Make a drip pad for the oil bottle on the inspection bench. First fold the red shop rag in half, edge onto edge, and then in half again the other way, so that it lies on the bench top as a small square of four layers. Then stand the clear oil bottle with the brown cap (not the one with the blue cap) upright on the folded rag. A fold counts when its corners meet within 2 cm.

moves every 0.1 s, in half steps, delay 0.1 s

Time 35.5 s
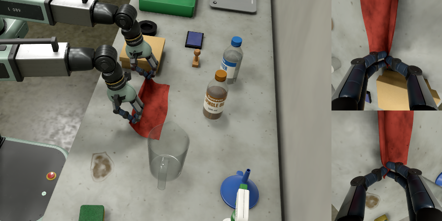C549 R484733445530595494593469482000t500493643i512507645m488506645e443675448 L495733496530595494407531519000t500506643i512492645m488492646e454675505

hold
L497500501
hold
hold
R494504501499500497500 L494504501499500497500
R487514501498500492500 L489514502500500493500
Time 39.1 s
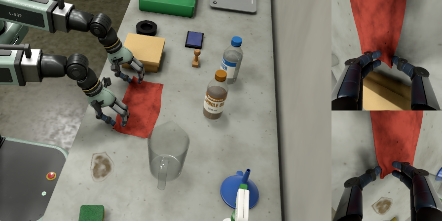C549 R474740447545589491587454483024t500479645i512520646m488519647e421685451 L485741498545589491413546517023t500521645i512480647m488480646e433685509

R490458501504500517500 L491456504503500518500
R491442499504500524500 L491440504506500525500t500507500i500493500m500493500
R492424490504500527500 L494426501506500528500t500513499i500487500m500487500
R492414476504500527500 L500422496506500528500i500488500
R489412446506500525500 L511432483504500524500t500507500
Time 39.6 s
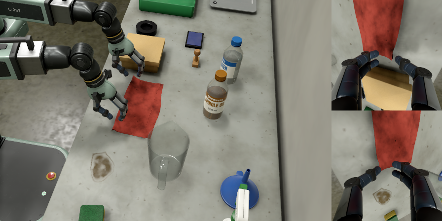C549 R472731446533594493592466482024t500479645i512520646m488519647e426676450 L483731499533594493408533518040t500530646i512472647m488472647e438676509

R484416417505500522500 L520450468503500521500
R480422397505500522500 L532468449503500521500t500501500
R478426386505500522500 L540480433505500522500
R475430382505500522500 L550490418507500523500
R475432380504500524500 L556500408507500523500
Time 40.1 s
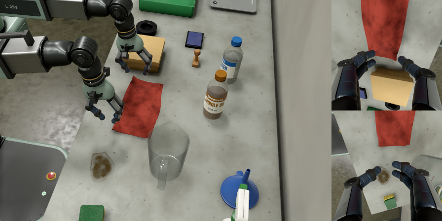C549 R468715429518598497596482481024t500479645i512520646m488520647e432661436 L488723490518598496404518519050t500534645i512467647m488467646e451666501

R475436380504500524500 L562510399505500522500
R475440382503500521500 L562516399503500521500
R479452399503500518500 L552520415502500515500
R483464423501502513500 L538518437501500513500
R490478453 L523512465
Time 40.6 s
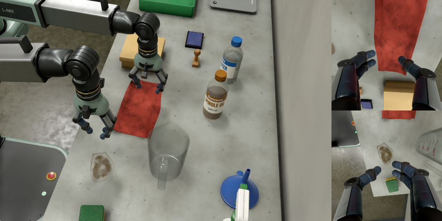C549 R463703406504600500598496481024t500479645i512520646m488520647e437650415 L499725472503600500402503519050t500534645i512467647m488467646e473666483

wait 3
L498498499
hold
hold
L500498500
hold
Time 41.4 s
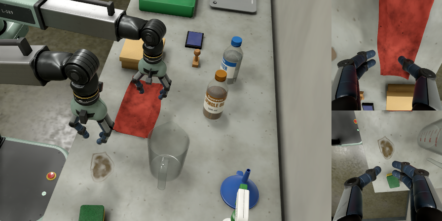C549 R462701402502600499598498480024t500479645i512520646m488520647e438647410 L501726469501600500402501519050t500534645i512467647m488467646e477668478

R501498503 L499498502
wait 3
L495514492
L492532483500498500500
L489556476501496503500
L489568476
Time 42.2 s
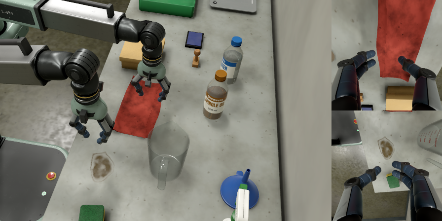C549 R462701402502600499598498480024t500479645i512520646m488520647e439647410 L500729467501600500402501519050t500534645i512467647m488467646e477669477

L494568484
L494560491
L498542496
L498524499
L500510500
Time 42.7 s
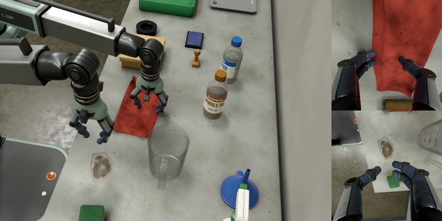C549 R462701402502600499598498480024t500479645i512520646m488520647e439647410 L499741464500600500402500518050t500534645i512467647m488467646e476680475

hold
hold
hold
L500502500
hold
L500502500
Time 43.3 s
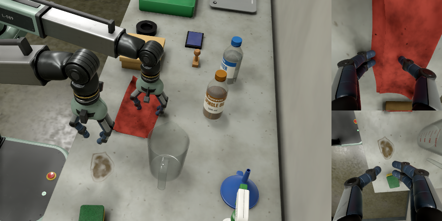C549 R462701402502600499598498480024t500479645i512520646m488520647e439647410 L499742464500600500402500518050t500534645i512467647m488467646e476681475

L499502502
hold
Li500499500
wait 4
L503502499501500498500t500496500i500503500m500503500
Lt500491498i500506499m500506499
L506502499t500488498i500509499m500509499
L507502500t500489498i500509499m500509499
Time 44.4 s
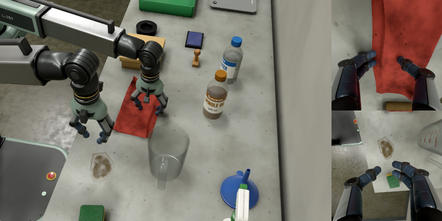C549 R462701402502600499598498480024t500479645i512520646m488520647e439647410 L499743464501600500402501518041t500529644i512470646m488470646e476681474

Lt500492499i500508499m500508499
Lt500496500
Li500503500m500503500
L500498500t500501501i500501501m500501501
Li500500501m500500501
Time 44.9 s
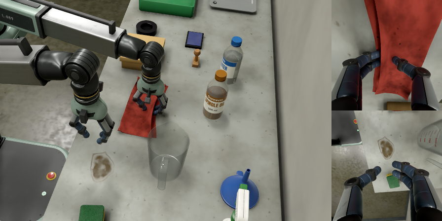C549 R462701402502600499598498480024t500479645i512520646m488520647e439647410 L500743464501600500402501518023t500520643i512479645m488479645e477682474

Lt500502501i500499501m500499501
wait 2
Lt500502501
Lt500504502i500496501m500497501
Lt500509501i500492501m500492501
Lt500512501i500489501m500489501
Lt500511500i500490500m500490500
Lt500509500i500492500m500492500
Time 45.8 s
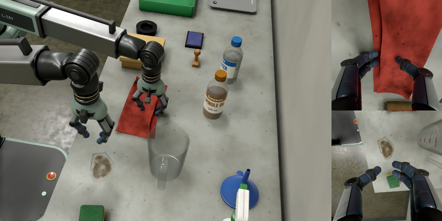C549 R462701402502600499598498480024t500479645i512520646m488520647e439647410 L500743464501600500402501518041t500529645i512472647m488472647e477681474

Lt500506500i500494500m500494500
hold
hold
Lt500498500i500501500m500501500
Lt500493499i500505499m500505499
Lt500489499i500509499m500509499
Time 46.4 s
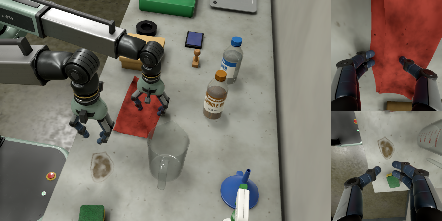C549 R462701402502600499598498480024t500479645i512520646m488520647e439647410 L500743464501600500402501518052t500535645i512466646m488466646e477681474

Lt500490499
Li500506500m500506500
Li500504500m500504500
hold
Lt500500501
Lt500501501i500500501
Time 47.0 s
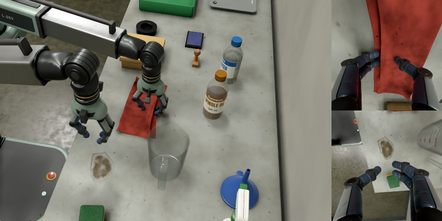C549 R462701402502600499598498480024t500479645i512520646m488520647e439647410 L500743464501600500402501518031t500524644i512476646m488476646e477682474

Lm500500501
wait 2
Lt500505501i500496501m500496501
Lt500510501i500490501m500490501
Lt500514501i500486500m500486500
Lt500513500i500487500m500487500
Lt500510500i500489500m500489500
Lt500507500i500492500m500492500
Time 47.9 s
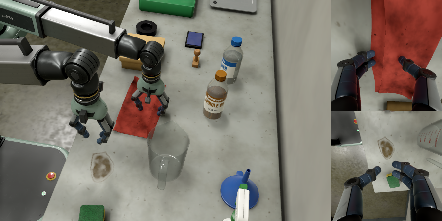C549 R462701402502600499598498480024t500479645i512520646m488520647e439647410 L500743464501600500402501518054t500536645i512465647m488465647e477681474

Lt500505500
hold
Lt500501500i500498500m500498500
Lt500494500i500504500m500504500
Lt500490499i500508499m500508499
Lt500487499i500510499m500510499
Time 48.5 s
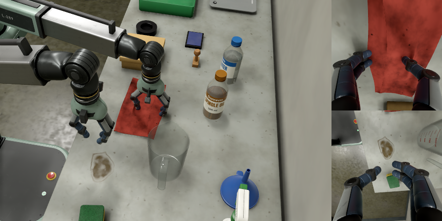C549 R462701402502600499598498480024t500479645i512520646m488520647e439647410 L500743464501600500402501518065t500542645i512459646m488459647e477681474

Li500508499m500508499
Li500506500m500506500
hold
hold
Lt500500501
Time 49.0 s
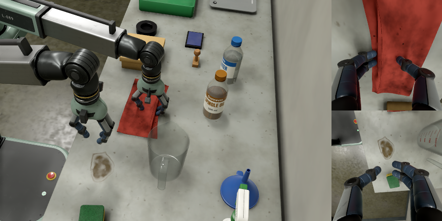C549 R462701402502600499598498480024t500479645i512520646m488520647e439647410 L500743464501600500402501518043t500529644i512470646m488470646e477682474

Li500501501
L503500499t500502501i500499501m500499501
L507500500t500503501i500498501m500498501
L510500499t500504501i500496501m500497501
L513502499t500504500i500496500m500497500
Lt500503500m500497500
Li500497500
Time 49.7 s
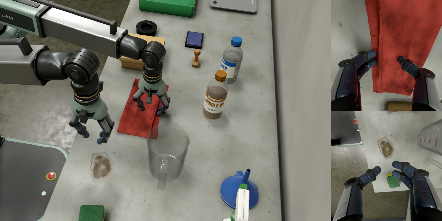C549 R462701402502600499598498480024t500479645i512520646m488520647e439647410 L501743464501600500402501518047t500533646i512469647m488469647e478681474

Lm500498500
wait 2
L502502501t500501500i500497500m500497500
L504502500t500504500i500494500m500495500
L506502499498500499500m500495500
L507502500t500504500i500495500m500496500
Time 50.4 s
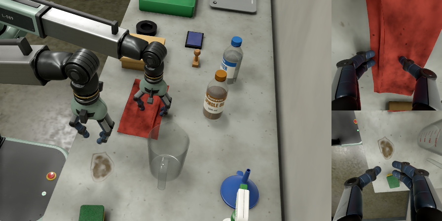C549 R462701402502600499598498480024t500479645i512520646m488520647e439647410 L502743464501600500402501518054t500536645i512465646m488465646e479681474

hold
hold
Lt500497500i500502500m500501500
Lt500493500i500506500m500505500
Lt500488498i500509499m500509499
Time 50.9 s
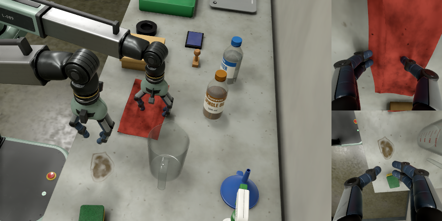C549 R462701402502600499598498480024t500479645i512520646m488520647e439647410 L503743464501600500402501518060t500538645i512462646m488462646e480682474

Li500508499m500509499
Lt500493500i500506500
hold
Lt500499501m500502501
hold
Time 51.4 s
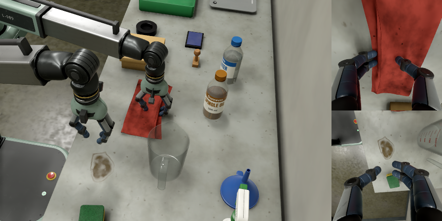C549 R462701402502600499598498480024t500479645i512520646m488520647e439647410 L503743464501600500402501518039t500527644i512471646m488471646e480682474

hold
L500498500i500501500
L500492500t500501501
L500482500
L499472502
L499466502t500506500i500495500m500495500
L499472502t500509500i500492500m500492500
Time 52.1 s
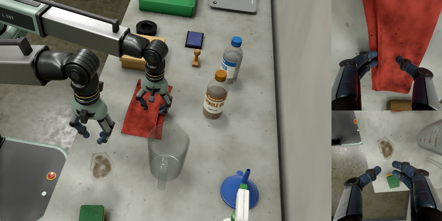C549 R462701402502600499598498480024t500479645i512520646m488520647e439647410 L503740464501600500402501518039t500528645i512472646m488472646e479680474

L500482500m500492500
Lt500505500
hold
hold
hold
L500508504499500490500
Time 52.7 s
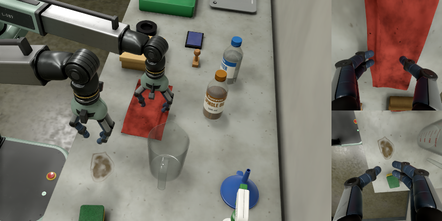C549 R462701402502600499598498480024t500479645i512520646m488520647e439647410 L503737464501600500402501518056t500537645i512464646m488464646e479677474

L501518506498500485500
L501522506498500485500
L501518503
L501512503
hold
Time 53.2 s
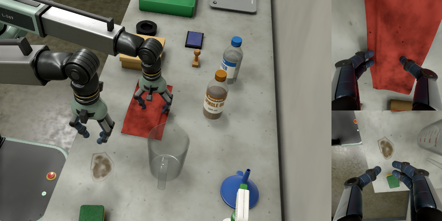C549 R462701402502600499598498480024t500479645i512520646m488520647e439647410 L504741464509600499402509518056t500537645i512464646m488464646e476680475

hold
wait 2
L503500499
L506500499
L510500499
L513500499
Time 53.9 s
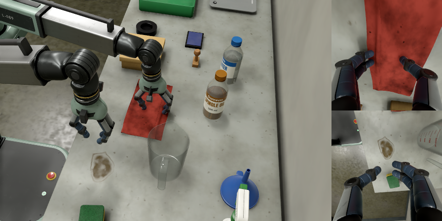C549 R462701402502600499598498480024t500479645i512520646m488520647e439647410 L504742464509600499402509518056t500537645i512464646m488464646e476681475

L513500499
L511500498
hold
L504500500
hold
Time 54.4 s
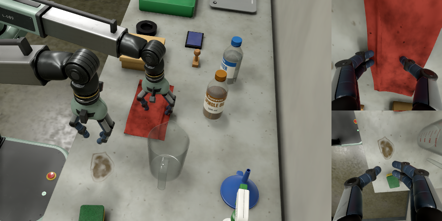C549 R462701402502600499598498480024t500479645i512520646m488520647e439647410 L506742464509600499402509518056t500538645i512464646m488464646e478681475

hold
hold
L500490500
L500480500t500494500i500506500m500506500
L501476498501500506500t500498500i500501500m500501500
L502480497502500511500t500495500i500504500m500504500
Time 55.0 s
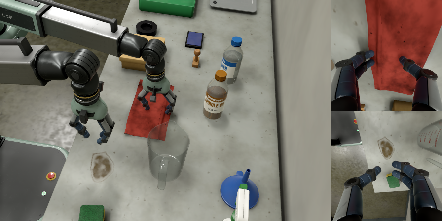C549 R462701402502600499598498480024t500479645i512520646m488520647e439648410 L507740464509600499402509517052t500535645i512466646m488466646e478680475

L505488496502500515500t500495500i500504500m500505500
L506496494501500517500
L505502496501500513500t500495500i500504500m500505500
L501508498i500504500m500504500
L500512500t500497500i500502500m500502500
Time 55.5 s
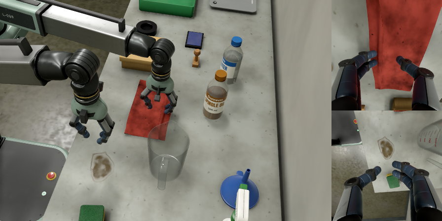C549 R462701402502600499598498480024t500479645i512520646m488520647e439647410 L507739463499600500402499518041t500529645i512471646m488471646e484678473

L500512500t500493498i500505499m500505499
L500512500t500498500i500501500m500501500
L500510500t500495499i500503500m500504499
L499508502t500503501i500500501m500499501
L499506502
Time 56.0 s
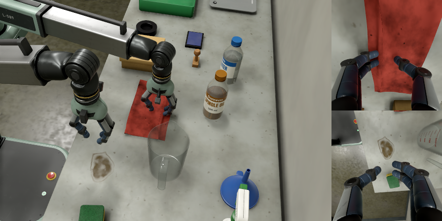C549 R462701402502600499598498480024t500479645i512520646m488520647e439647410 L507742463499600500402499518031t500524645i512475646m488475646e485680473

hold
hold
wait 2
L503498499501500503500m500501500
L504498500t500495499i500504499m500504499
L506498499t500491498i500507498m500507498
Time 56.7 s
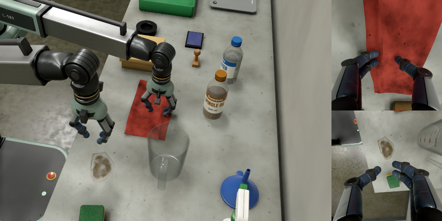C549 R462701402502600499598498480024t500479645i512520646m488520647e439647410 L507742463498600500402498518036t500527645i512474647m488474647e485681473

L504498500t500489497i500509498m500509498
L504498500t500498501i500503501m500503501
Lt500501501i500499501m500499501
Lt500498500i500502500m500502500
Lt500501501i500500501m500500501
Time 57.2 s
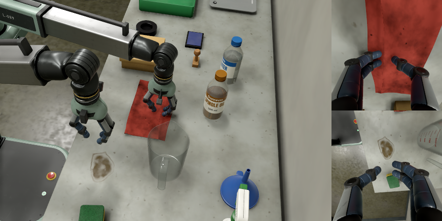C549 R462701402502600499598498480024t500479645i512520646m488520647e439647410 L508742463497600501402497518022t500520645i512480646m488481646e487681472

hold
Lt500503501m500499500
Lm500499500
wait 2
R508502521500490500500t500494500i500506500m500507500 L501490503
R517506544500478500500 L500480504
R531514574499460497500 L502468511498504499500
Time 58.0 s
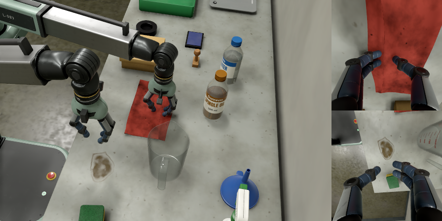C549 R463702403502600500598498482029t500476645i512522646m488522647e439648411 L508742463497600501402497518024t500521645i512481647m488480647e487681472

R541520592499444497500 L504460517498512499500t500506500i500494500m500494500
R548524599499430494500 L504456524498526496500i500493500
R553526595499424494500 L505458529498540496500
R554528587499422494500 L506464532498552496500
R555528578499420494500 L508468536498560496500
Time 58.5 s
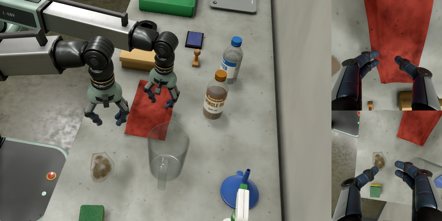C549 R472706421504600500597496524036t500473645i512526646m488526647e444651424 L509735467499600499405499532035t500527645i512474647m488475647e487675476

R556530572496420495500 L509470539499566494500m500499500
R556532564496420495500 L509474541499572494500
R558534561496420495500 L509478541500576493500
R560536555496422495500 L511482542500578493500
R561538549496424495500 L513484544500578493500
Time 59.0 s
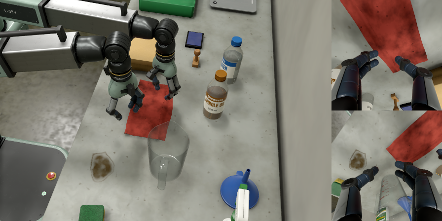C549 R483713435507600501570495571036t500473645i512526646m488526647e453656436 L511729475502600498431503572036t500527645i512474647m488474647e486671483

R565540544494428494500 L514488545500580493500
R566544537494432494500 L515492543503580492500
R571546531494438494500 L517498544503580492500
R576552522496450495500 L520504543503580492500
R580554513497464498500 L521510542503578492500
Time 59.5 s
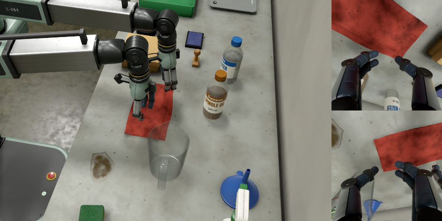C549 R497722443510600501529496596036t500473645i512526646m488526647e464663442 L514728483506600497479505598036t500527645i512474647m488474647e486669491

R573552504498478499500 L521514535504564493500
R560542498 L517516525503548495500
R537526495 L512512515502528497500
L505506508
hold
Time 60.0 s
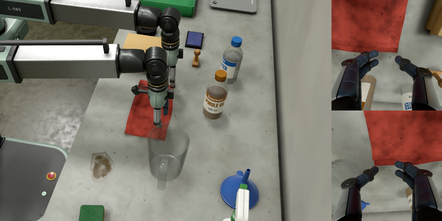C549 R509731443510599501516497599036t500473645i512526646m488526647e477671443 L518731489508600496515503599036t500527645i512474647m488474647e489671497

R500500500
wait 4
R498498499
hold
hold
R503508495 L501508498
R508520491 L505520496500502500500
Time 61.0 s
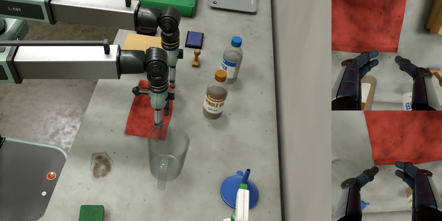C549 R509731443510599501516497599036t500473645i512526646m488526647e478672443 L518731489508600496516503599036t500527645i512474647m488474647e489672497

R511536490 L506534494498502499500
R511544490 L506544494497502501500
R507546493 L505546496
R504544493 L504544498
R502534497 L501532498
